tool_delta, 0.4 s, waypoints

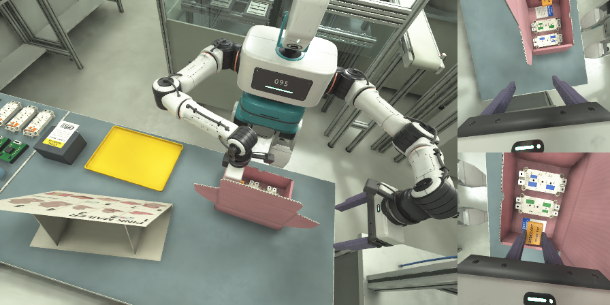R 75 756 355, 0 100 0, -28 0 -96, 39. L 358 634 178, -23 97 6, 29 1 96, 100. Base. Camera 1701, 7 84 54, 100 -8 0

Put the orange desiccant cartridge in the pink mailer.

R500500555500500500490 L500500500 B500500500
